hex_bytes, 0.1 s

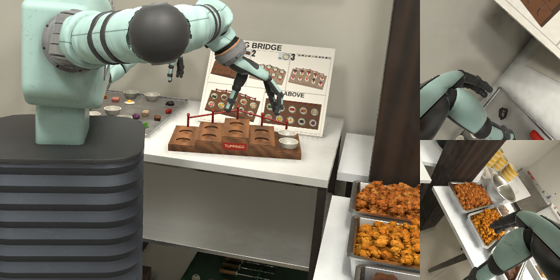R 103 357 1219, 0 100 0, 100 0 8, 81, tips 13 -10 103, 18 89 104, 3 89 105. L -99 513 2102, 0 100 -1, -39 -1 -92, 66, tips 13 0 104, 18 -78 106, 3 -79 105. Base. Camera 641, 1 33 94, 100 -4 0

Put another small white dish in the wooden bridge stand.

80080080080080080000080080080080080080080080080073277D8338057F87D02F1800800800800800800800800800800800800
